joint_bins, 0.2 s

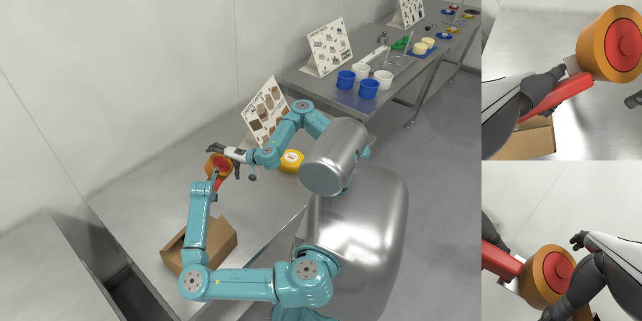R joints 96 42 -94 133 15 -89 98, 531 -124 1077, 56 7 -83, 83 -7 55, 96, tips 15 -32 112, 22 129 107, 4 126 112. L joints 79 24 -67 97 74 -78 87, 482 -22 1007, -42 -56 -71, -86 0 51, 0, tips 64 -96 79, 22 -45 80, 5 -45 71. Torso joints 303. Base. Camera 45 601 1946, 35 -63 -70, -89 -45 -4

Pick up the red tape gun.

129 128 129 130 130 126 128 255 128 128 128 128 126 130 128 128 128 128 128 128 128 128 128 128 0 128 128 128 128 128 128 128 128 128 128 128 128 128
